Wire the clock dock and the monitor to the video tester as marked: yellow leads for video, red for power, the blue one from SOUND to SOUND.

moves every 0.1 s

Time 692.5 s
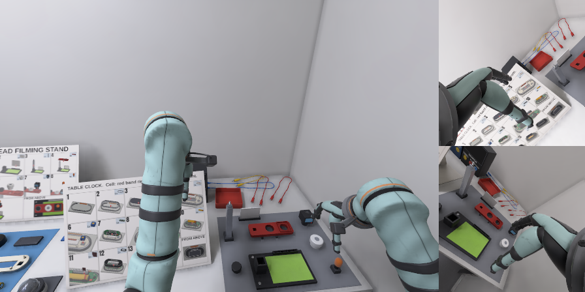C525 R564603336500600500495500600081t513490603i518589604m503589605e594612271 L475578351500600500505500400080t513510603i518411604m503411605e465593287 E497519

R499498499 L499498499
R499496499e505495499 L499496498
R499491498e517481496 L499492498e492494502
R499486498e523470494 L499486498e486488503
R499481498501500500500e522463493 L499481497501500500500e483482502
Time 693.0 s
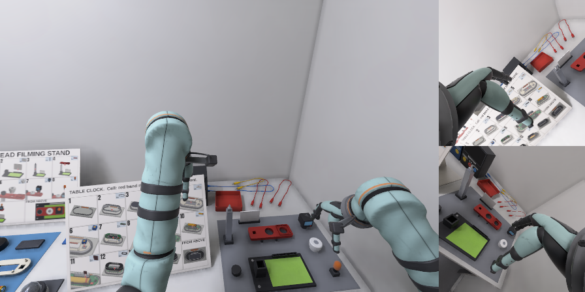C525 R564602337500600500495500600081t513490603i518589604m503589605e601607271 L475578353500600500505500400080t513510603i518411604m503411605e463593288 E497519

R499476498e519459493 L498477497e484477501
R499500499500500500500 L499499498e499500501
hold
R500498500
hold
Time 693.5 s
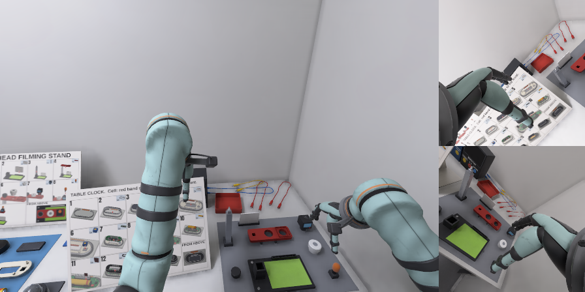C525 R563603338500600500495500600081t513490603i518589604m503589605e602605271 L475578353499600500505500400080t513510603i518411604m503411605e461593289 E497519

hold
hold
L499498499 B506503502
B518510506
B531518509
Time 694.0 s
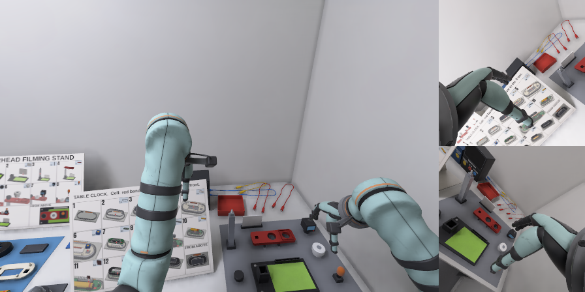C524 R562603340500600501495499600081t513490603i518589604m503589605e601606273 L474577355499600501505501400080t513510603i518411604m503411605e460593291 E497519

B540523512
B545525514
B544525513
B537521511
B526514508
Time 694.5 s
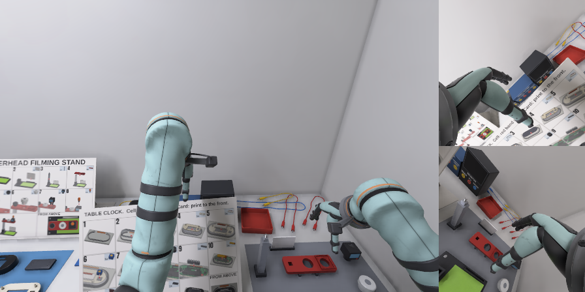C525 R564603337501600500495500600081t513490603i518589604m503589605e604605269 L476579353500600500505500400080t513510603i518411604m503411605e463593287 E497519

R504496491501500501500 B512506504
hold
hold
R500498499
hold
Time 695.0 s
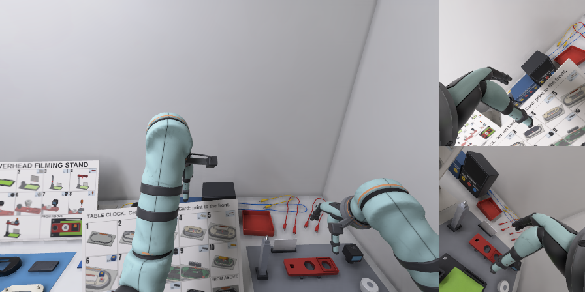C524 R563603338499600501495499600081t513490603i518589604m503589605e601606272 L475577354499600501505501400080t513510603i518411604m503411605e461593291 E497519

hold
hold
hold
hold
E501507
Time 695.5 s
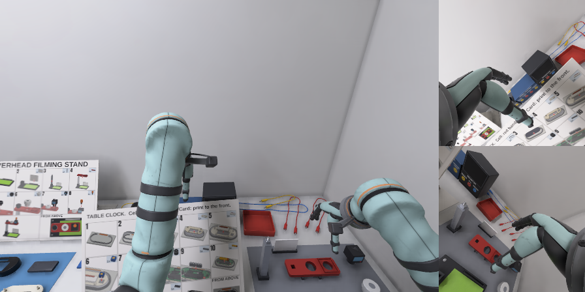C525 R563603338500600500495500600081t513490603i518589604m503589605e602605271 L475578353500600501505501400080t513510603i518411604m503411605e462593290 E497520

E503530
E506561
E509587
E510597
L499498498 E509584
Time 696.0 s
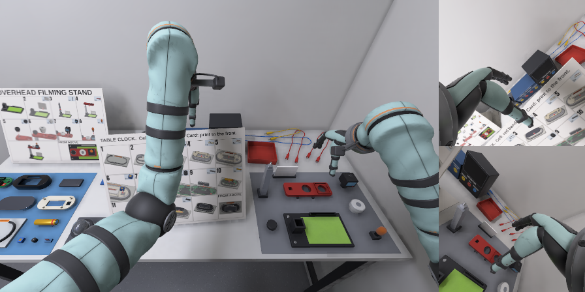C546 R568594338500600500499500600081t513490603i518589604m503589605e604597270 L480570357500600500501500400080t513510603i518411604m503411605e464585293 E499541

E506555
hold
hold
hold
hold
hold
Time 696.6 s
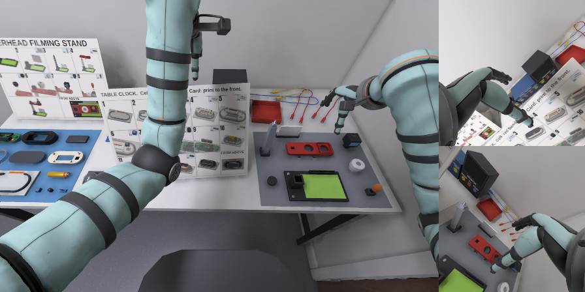C554 R569592339500600500500500600081t513490603i518589604m503589605e604594270 L482567359500600500500500400080t513510603i518411604m503411605e465582296 E500549

hold
B500501500
B501510500
R498498499 B503523500
B504531499
B504530499
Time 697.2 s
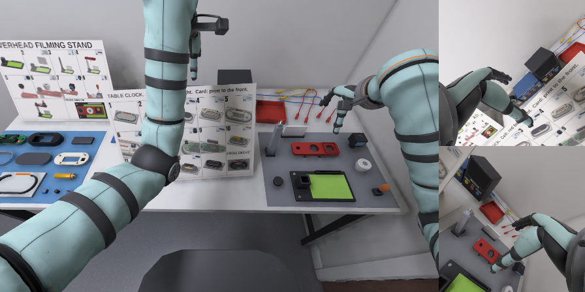C554 R568592339499600500500500600081t513490603i518589604m503589605e602594271 L481567359499600500500500400080t513510603i518411604m503411605e463582296 E500549

B503519500
hold
hold
hold
hold
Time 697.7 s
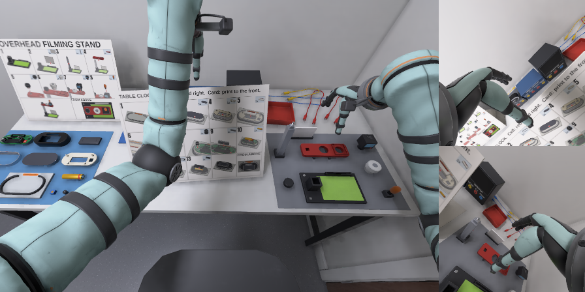C554 R569592339499600500500500600081t513490603i518589604m503589605e603594270 L482567359499600501500501400080t513510603i518411604m503411605e464582296 E500549

hold
hold
hold
hold
hold
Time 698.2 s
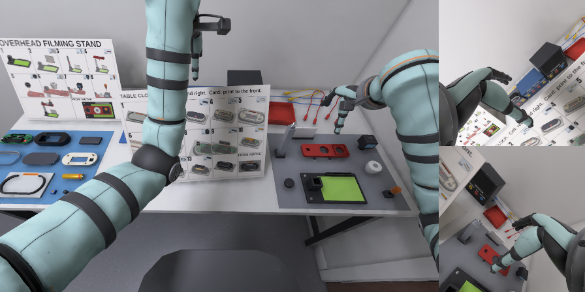C554 R569591339500600500500500600081t513490603i518589604m503589605e605594270 L482567359500600500500500400080t513510603i518411604m503411605e466582295 E500549

hold
R498496499e504494500 L498496499
R497491499e513479497 L497492499e490493503
R498485498e518467494 L498486498e484486504
R499479498e516461493 L499480497e483480503
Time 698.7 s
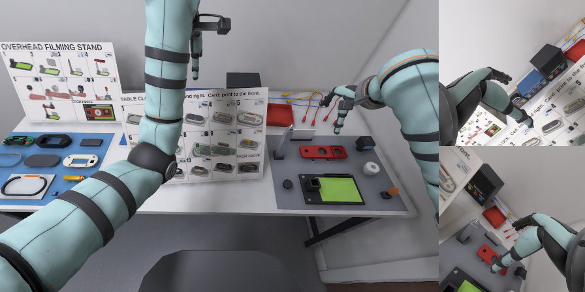C553 R569591339500600500500500600081t513490603i518589604m503589605e609588269 L482566360499600501500501400080t513510603i518411604m503411605e462581297 E500549

R500475498e514458494 L499475497e484475503
R500473498e512457495 L499473497e484472503
R499475499e508462496 L499475498e484473502
R498477500e505468496 L498478499e484475501
R499479500501500500500e504470496 L498480500e485476501
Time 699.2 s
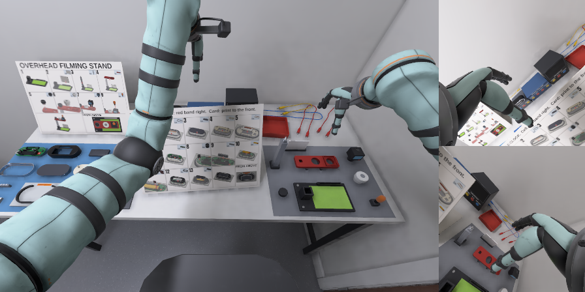C551 R569591344500600500500500600081t513490603i518589604m503589605e615579272 L482566364499600501500501400080t513510603i518411604m503411605e455579303 E500549

R499479499e503471496 L499479499e486475501
R499478498e503471497 L499478498e487474501
R499479498e502473498 L499479498e487475500
R499479499e501473498 L498480499e487475501
R499479499e501472499 L498479499e487474501
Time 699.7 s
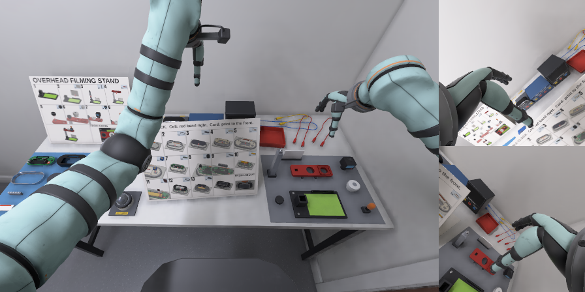C550 R569592348500600501500499600081t513490603i518589604m503589605e617574273 L482567368499600501500501400080t513510603i518411604m503411605e449577307 E500549

R499479499e501472499 L498479499e488474501
R498479499e501473499 L499479499e489475501
R499480499e501474499 L499480499e489475501
R499480499e501474499 L499480498e488475501
R499479499499500500500e501473500 L499480498e487473502
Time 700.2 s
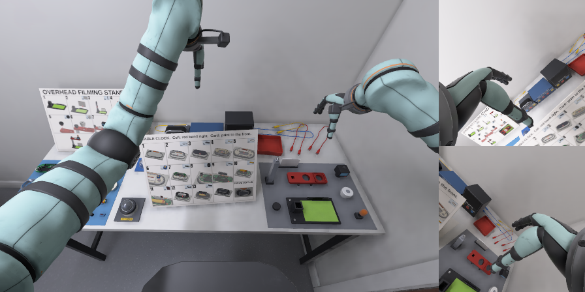C549 R569592350500600501500499600081t513490603i518589604m503589605e618571274 L482568370499600501500501400080t513510603i518411604m503411605e443574309 E500549

R499480499e501473500 L498480499e487473502
R499482499e502473499 L498482499e490476501
R499484499e502475498 L498485499e495481499
R499489499e502479498 L499489498e498488499
R499494499e502487499 L499494498
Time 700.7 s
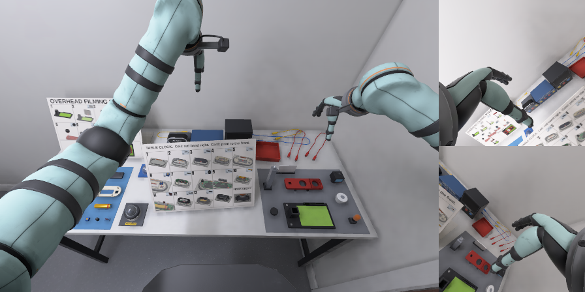C549 R569595351500600500500500600081t513490603i518589604m503589605e620567274 L482570371500600501500501400080t513510603i518411604m503411605e439573310 E500549

Re501497500
hold
hold
hold
R498497498 L496515500497499500500t500498501i500502501m500503500
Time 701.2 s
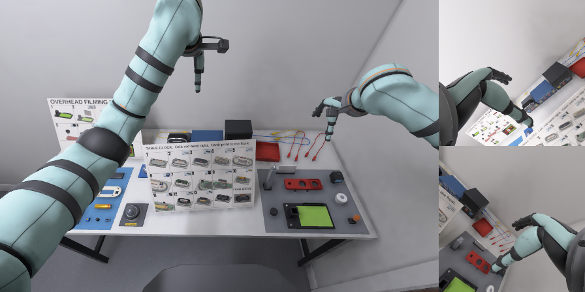C549 R569595351500600500500500600081t513490603i518589604m503589605e620566274 L482570371500600500500500400080t513510603i518411604m503411605e438574310 E500549

L494534501495498500500t500492501i500508501m500508500
L493544502493498499500t500489501i500511501m500512500
L493548502492498499500t500488500i500512500m500512500
L493549502492497500500t500491500
L493549502493497500500t500491500i500505500m500503500
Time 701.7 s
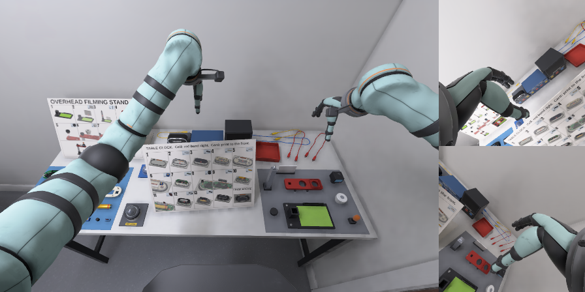C549 R569595350500600500500500600081t513490603i518589604m503589605e620566274 L479594372500599487504487401059t513497604i518425605m504424605e436583306 E500549

L494549502493498499500t500497500i500502500m500502500
L494547502493498499500t500494500i500503500m500502500
L495540501495498499500t500485499i500510500m500506500
L497531500497498499500t500499500i500501500m500501500
L498516499t500504500i500499500m500502500
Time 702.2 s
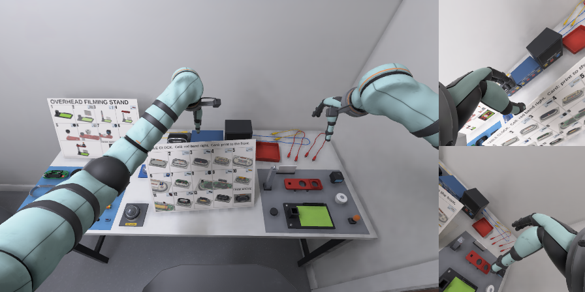C549 R569595350500600500500500600081t513490603i518589604m503589605e620566274 L477619373502597476508476403041t513485604i518433605m504429605e435589303 E500549

L498503499500500500500
hold
hold
hold
L499498498
L498505493
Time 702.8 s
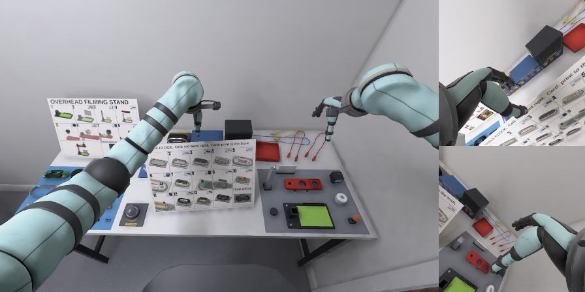C549 R569595350500600500500500600081t513490603i518589604m503589605e620566274 L477620373502597476508476403050t513492604i518429605m504429605e435590303 E500549

L495516483
L493525478500501500500
L494529479
L496528484
L498524490
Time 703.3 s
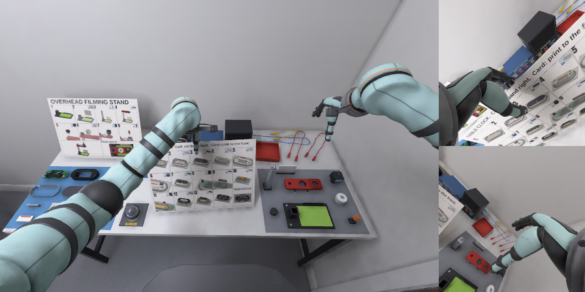C548 R569594350500600500500500600081t513490603i518589604m503589605e620566274 L475635364502597476507476403050t513492604i518429605m504429605e431600295 E500549

L499516494
L499506497
hold
hold
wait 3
L498497498
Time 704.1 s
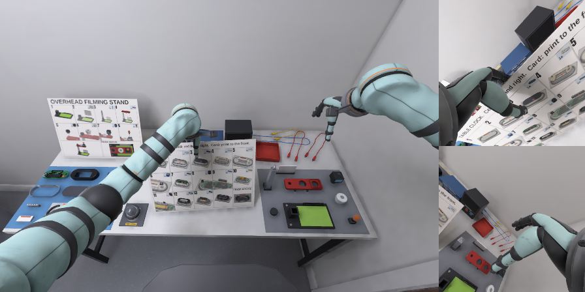C549 R569594350500600500500500600081t513490603i518589604m503589605e620566274 L475638363502597476507475403050t513492604i518429605m504429605e430602293 E500549

hold
L498497498
hold
hold
L499499499t500499500
Lt500495500i500505500m500505500
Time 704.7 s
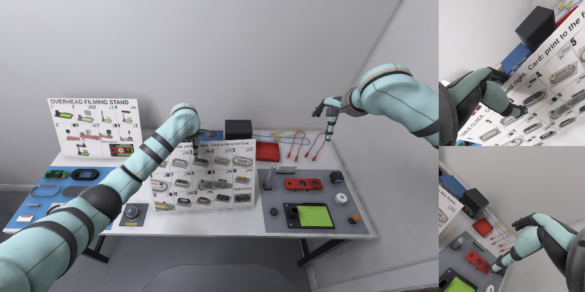C549 R569594350500600500500500600081t513490603i518589604m503589605e620566274 L474637363502597476507475403050t513492604i518429605m504429605e430602293 E500549

hold
Lt500495500i500505500m500505500
Lt500496500i500505500m500505500
Lt500496500i500505500m500505500
Lt500496500i500505500m500505500
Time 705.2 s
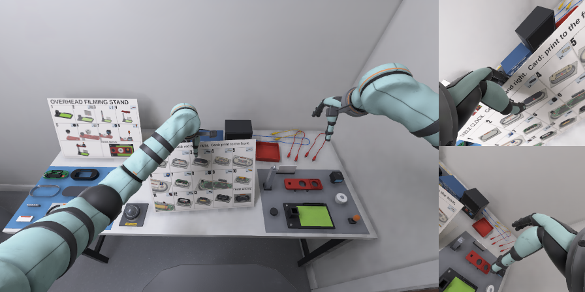C549 R569594350500600500500500600081t513490603i518589604m503589605e620566274 L474637363502597476507475403034t513485605i518438605m504438605e430602293 E500549

Lt500496500i500505500m500505500
Lt500496500i500505500m500505500
Lt500496500i500505500m500505500
Lt500496500i500506500m500505500
Lt500495500i500506500m500505500
